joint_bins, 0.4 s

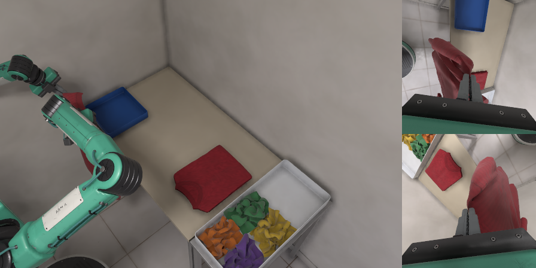R joints 125 25 -102 114 -85 83 -144, 524 -53 567, 41 -7 -91, -70 62 -36, 2. L joints 82 47 -55 116 76 -100 135, 578 208 567, 45 -14 -88, 84 -26 47, 3. Torso joints 857. Base. Camera 162 -844 1543, 48 38 -79, 62 -79 0

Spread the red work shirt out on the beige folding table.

129 128 128 129 128 128 129 5 128 129 129 129 129 128 129 0 128 120 130 128
